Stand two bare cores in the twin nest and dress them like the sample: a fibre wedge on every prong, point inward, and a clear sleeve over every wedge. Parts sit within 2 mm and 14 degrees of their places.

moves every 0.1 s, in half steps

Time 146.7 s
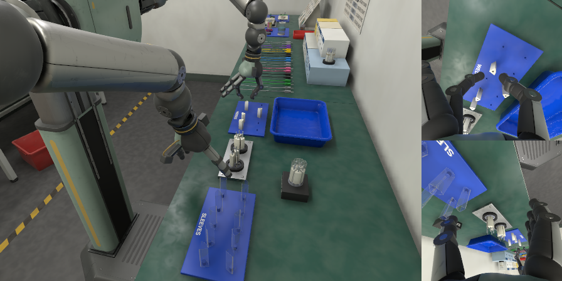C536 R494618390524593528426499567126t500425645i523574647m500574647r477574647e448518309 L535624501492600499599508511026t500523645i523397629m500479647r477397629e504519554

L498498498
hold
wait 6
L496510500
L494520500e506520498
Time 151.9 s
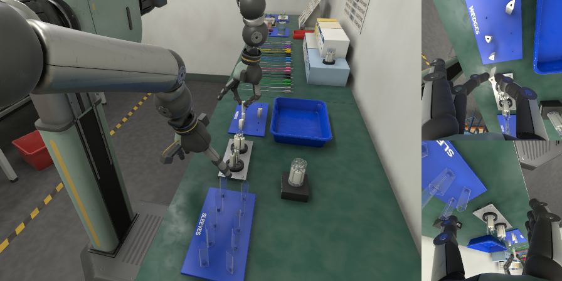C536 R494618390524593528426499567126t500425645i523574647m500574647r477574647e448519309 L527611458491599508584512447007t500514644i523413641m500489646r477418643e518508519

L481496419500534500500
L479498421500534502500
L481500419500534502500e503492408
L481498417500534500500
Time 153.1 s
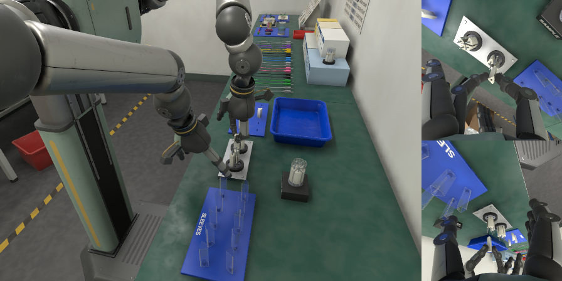C536 R494618390524593528426499567126t500425645i523574647m500574647r477574647e448518309 L518611408496599514529515406008t500514644i523407637m500488647r477411640e513506465

L498508490500506500500
L498504494500504500500i500497498r500499499
hold
hold
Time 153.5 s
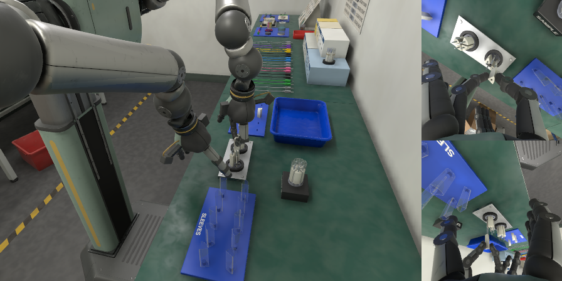C536 R494618390524593528426499567126t500425645i523574647m500574647r477574647e448518309 L518612407496599515527515405008t500514644i523405636m500488647r477410639e512507462

hold
hold
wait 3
L498500506
hold
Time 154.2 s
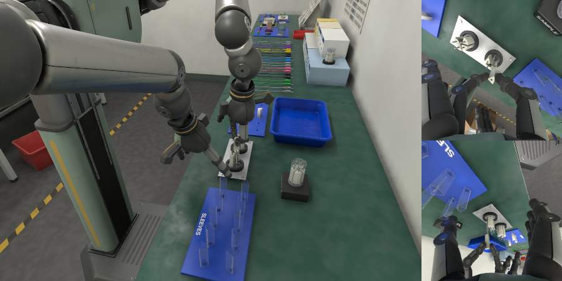C536 R494618390524593528426499567126t500425645i523574647m500574647r477574647e448518309 L518612407496599515527515405008t500514644i523404635m500488647r477410638e512507463

hold
hold
hold
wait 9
L500500502500494500500
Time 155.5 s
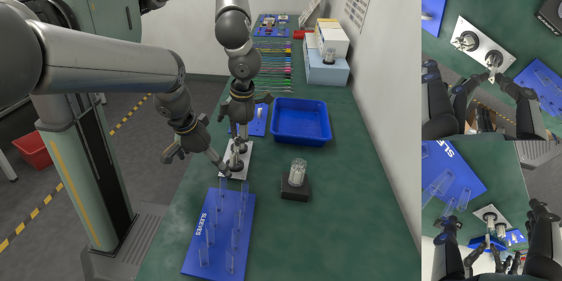C536 R494618390524593528426499567126t500425645i523574647m500574647r477574647e448518309 L518612408496599515528515405008t500514644i523404635m500488647r477410638e512507463

L502502502500486500500
L502504502500484500500
L502504502500486502500
L500502502500492502500
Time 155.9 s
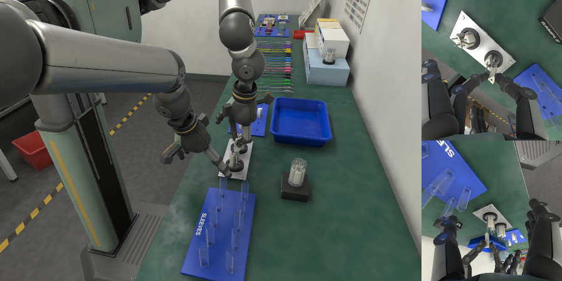C536 R494618390524593528426499567126t500425645i523574647m500574647r477574647e448518309 L518613407493599514537516409008t500514644i523404635m500488647r477410638e513509463

hold
hold
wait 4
L498500502
L496502502498502498500
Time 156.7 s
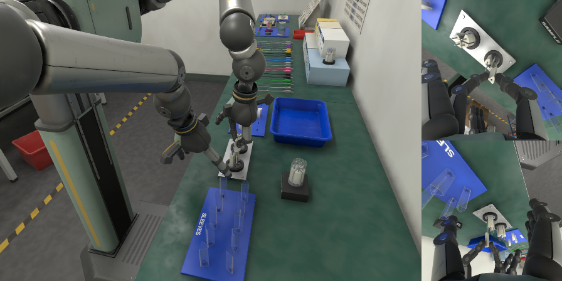C536 R494618390524593528426499567126t500425645i523574647m500574647r477574647e448518309 L518614407494599514537516409008t500514644i523404635m500488647r477410638e513509463

L496504502
L498504502
L498504502
L498504502
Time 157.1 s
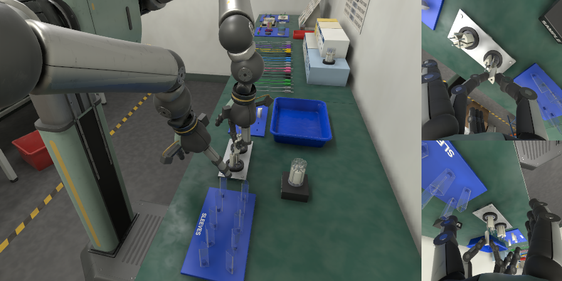C536 R494618390524593528426499567126t500425645i523574647m500574647r477574647e448518309 L518615407494599514537515408008t500514644i523404635m500488647r477410638e513510463

hold
L500500504
hold
Lt500498500m500505498
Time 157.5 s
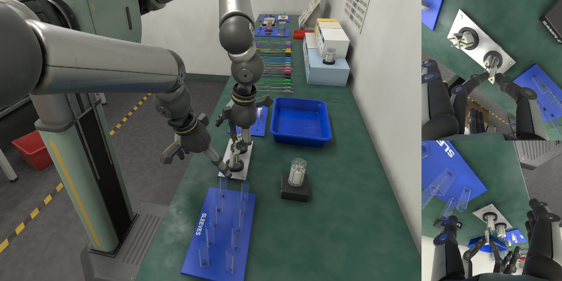C536 R494618390524593528426499567126t500425645i523574647m500574647r477574647e448518309 L518615407494599514537515408008t500514644i523404635m500488647r477410638e514510463

L498498502
hold
hold
L498502502
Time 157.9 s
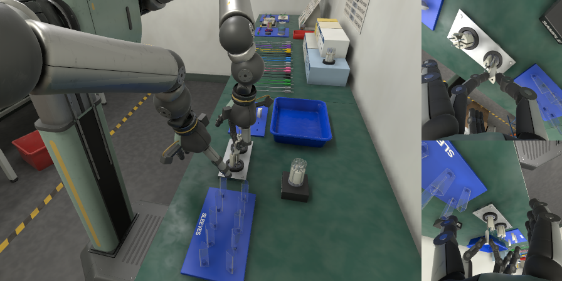C536 R494618390524593528426499567126t500425645i523574647m500574647r477574647e448518309 L518615407494599514537515408008t500515645i523404635m500489646r477410638e513510463

L498506504
L498510504
L498510502
L498508502
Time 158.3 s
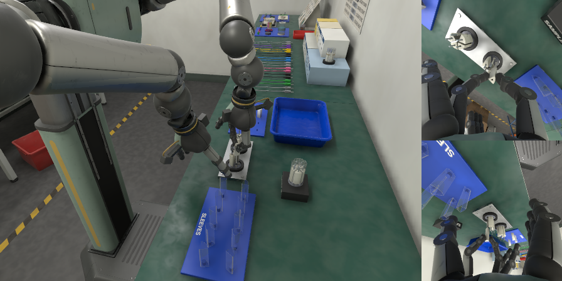C536 R494618390524593528426499567126t500425645i523574647m500574647r477574647e448518309 L518618407494599514537515408008t500515645i523404635m500489646r477410638e514512463

L500506502
L500504502
L498504502
hold
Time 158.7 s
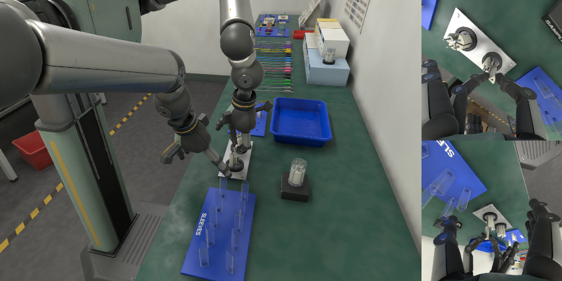C536 R494618390524593528426499567126t500425645i523574647m500574647r477574647e448518309 L518619407494599514537515408008t500514645i523404635m500489646r477410638e514513462

hold
hold
hold
L500498504
hold
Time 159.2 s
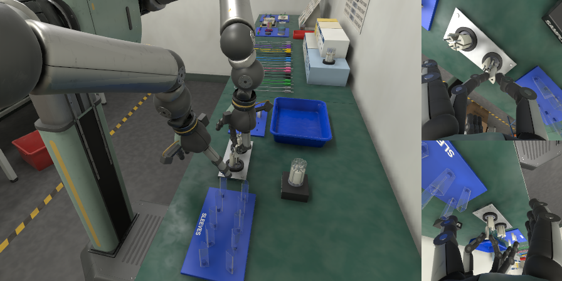C536 R494618390524593528426499567126t500425645i523574647m500574647r477574647e448518309 L518619407494599514537515408008t500514645i523404635m500489646r477410638e514513462

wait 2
Lt500498499m500502499
Lt500501500m500501500
Lm500499500
Lt500501500m500499500
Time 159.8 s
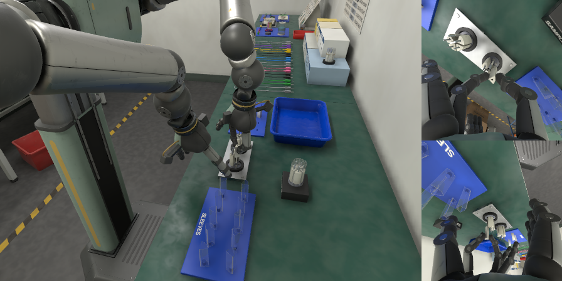C536 R494618390524593528426499567126t500425645i523574647m500574647r477574647e448518309 L519619408494599514537515408009t500515645i523404635m500488647r477410638e514513463

Lt500501500m500499500
Lt500502500m500498500
Lt500504500m500497500
Lt500503500i500498499m500496500r500497498
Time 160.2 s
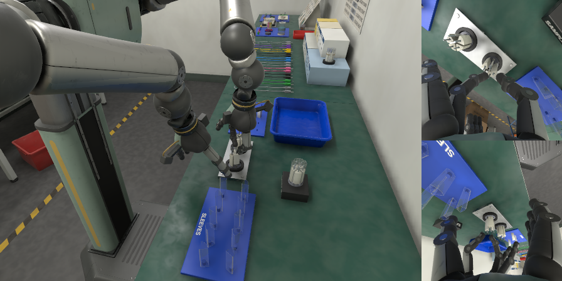C536 R494618390524593528426499567126t500425645i523574647m500574647r477574647e448518309 L519619408494599514537515408014t500518645i523404635m500486647r477410638e514513463

Li500496497r500493495
Li500495496r500491493
Lr500491493
Li500496497m500499500
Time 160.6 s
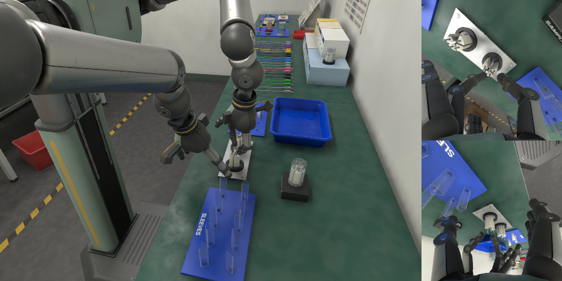C536 R494618390524593528426499567126t500425645i523574647m500574647r477574647e448518309 L518619408494599514537515408018t500519645i523400631m500483647r477401631e514513463

Lr500496497
hold
hold
L498494500
L498488498
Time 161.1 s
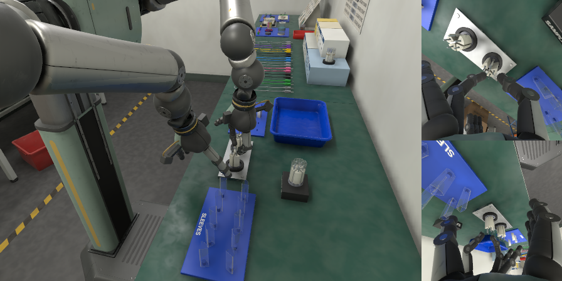C536 R494618390524593528426499567126t500425645i523574647m500574647r477574647e448518309 L518619407494599514537515408018t500519645i523398630m500483647r477398629e514513462

L496480500
L496476502
L498482502
hold
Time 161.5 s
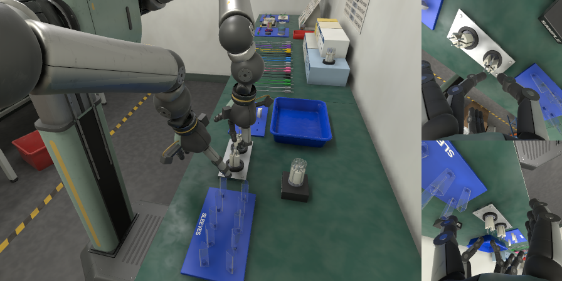C536 R494618390524593528426499567126t500425645i523574647m500574647r477574647e448518309 L518615407494599514537515408018t500519645i523398629m500483647r477398629e513510463

hold
hold
hold
L496500506t500503500m500497500
L494500510t500507500m500493500
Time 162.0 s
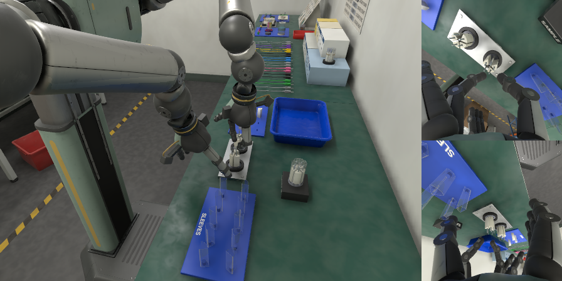C536 R494618390524593528426499567126t500425645i523574647m500574647r477574647e448518309 L518615407494599514537515408019t500519645i523398629m500482647r477398629e513510463

L492500512t500510500m500490500
L492500512t500512500m500489500
L492500512t500510500m500490500
L494500512
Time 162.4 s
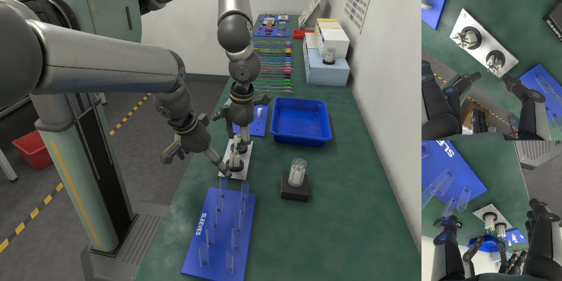C536 R494618390524593528426499567126t500425645i523574647m500574647r477574647e448518309 L517615409494599514537515408039t500529645i523398629m500472647r477398629e514510465

L496500508
Lm500499500
hold
hold
L498510502
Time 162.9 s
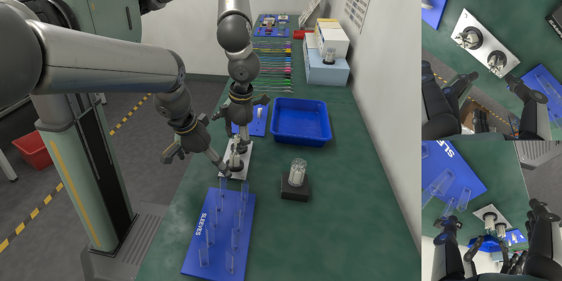C536 R494618390524593528426499567126t500425645i523574647m500574647r477574647e448518309 L517615410494599514537515408048t500534645i523398629m500468647r477398629e515510466

L498520504
L498526504e500512492
L498526504
L496524504
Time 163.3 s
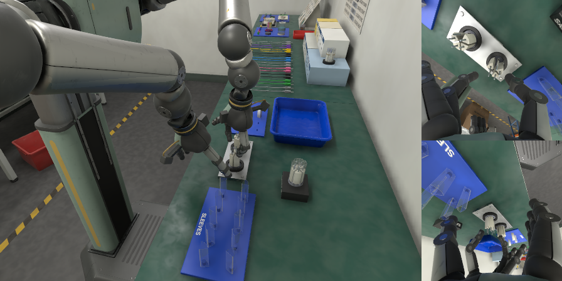C536 R494618390524593528426499567126t500425645i523574647m500574647r477574647e448518309 L517621410494599514537515408048t500534645i523398629m500468647r477398629e515513464

L498524504
L500520502
L498518502
L498516502
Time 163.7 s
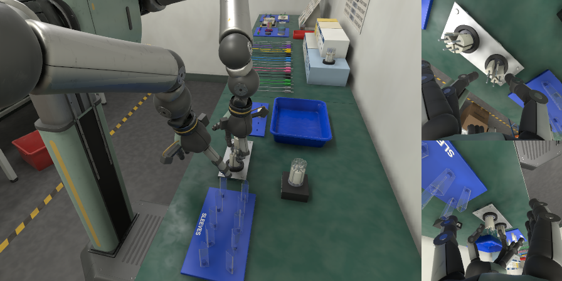C536 R494618390524593528426499567126t500425645i523574647m500574647r477574647e448518309 L516626410494599514537515408048t500534645i523398629m500468647r477398629e515516464

L498512502
hold
hold
hold
hold
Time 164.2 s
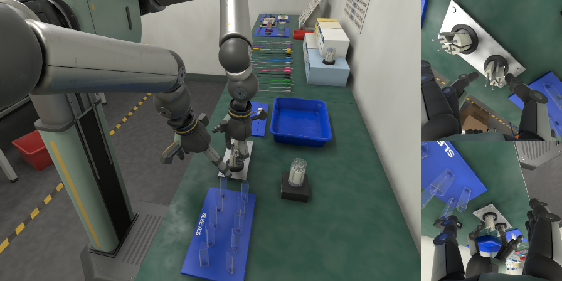C536 R494618390524593528426499567126t500425645i523574647m500574647r477574647e448518309 L516627410494599514537515408048t500534645i523398629m500468647r477398629e515517463

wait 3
L498498504
L496498504
L496498504
L496498504
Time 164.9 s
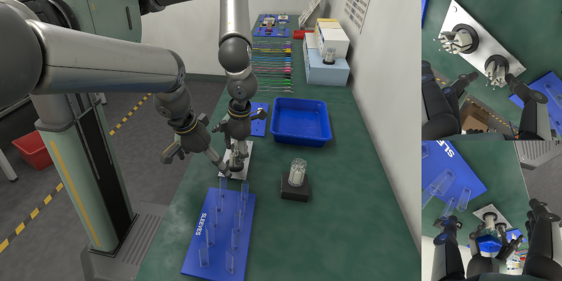C536 R494618390524593528426499567126t500425645i523574647m500574647r477574647e448518309 L516627411494599514537515408048t500534645i523398629m500468647r477398629e515517464

hold
L498498504
hold
L498500504
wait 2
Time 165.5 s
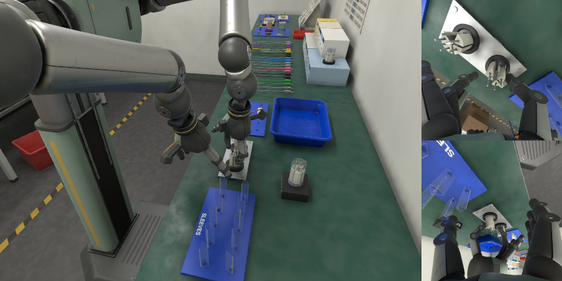C536 R494618390524593528426499567126t500425645i523574647m500574647r477574647e448518309 L516627411494599514537515408048t500534645i523398629m500468647r477398629e516517464

hold
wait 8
L500498504
hold
L502498504
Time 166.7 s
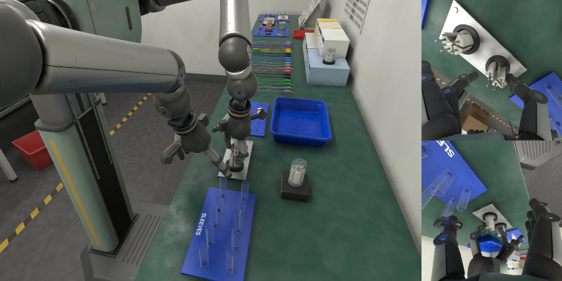C536 R494618390524593528426499567126t500425645i523574647m500574647r477574647e448518309 L516627411494599514537515408048t500534645i523398629m500468647r477398629e516517464

hold
hold
hold
hold
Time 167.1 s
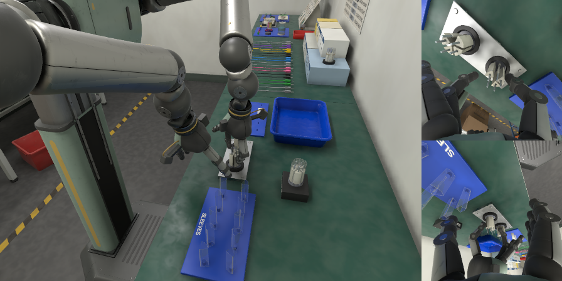C536 R494618390524593528426499567126t500425645i523574647m500574647r477574647e448518309 L516627411494599514537515408048t500534645i523398629m500468647r477398629e516517464

hold
hold
hold
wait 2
L498498502
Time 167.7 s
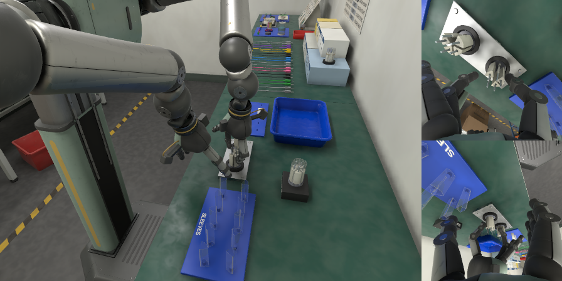C536 R494618390524593528426499567126t500425645i523574647m500574647r477574647e448518309 L516627411494599514537515408048t500534645i523398629m500468647r477398629e516517464

hold
hold
hold
hold
hold
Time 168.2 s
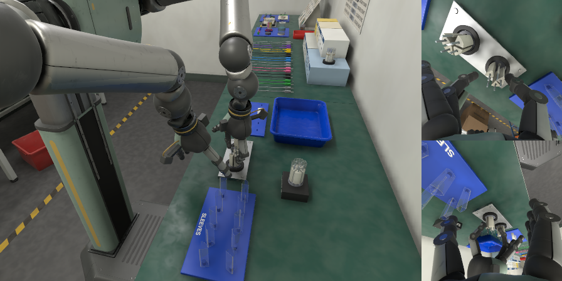C536 R494618390524593528426499567126t500425645i523574647m500574647r477574647e448518309 L516627411494599514537515408048t500534645i523398629m500468647r477398629e516517464

hold
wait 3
L498498502
hold
hold
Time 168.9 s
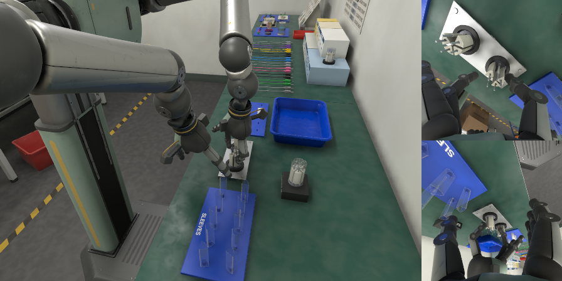C536 R494618390524593528426499567126t500425645i523574647m500574647r477574647e448518309 L516627411494599514537515408048t500534645i523398629m500468647r477398629e516517464

L498498502
hold
L496498500
hold
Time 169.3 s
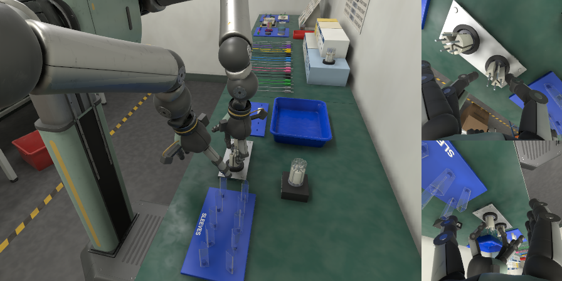C536 R494618390524593528426499567126t500425645i523574647m500574647r477574647e448518309 L516627411494599514537515408048t500534645i523398629m500468647r477398629e516517464

L498500500
hold
L498498500
L500498498
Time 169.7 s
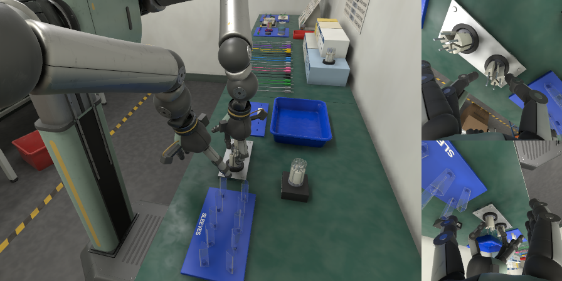C536 R494618390524593528426499567126t500425645i523574647m500574647r477574647e448518309 L516627410494599514537515408048t500534645i523398629m500468647r477398629e515517464

hold
hold
hold
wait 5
L498492500
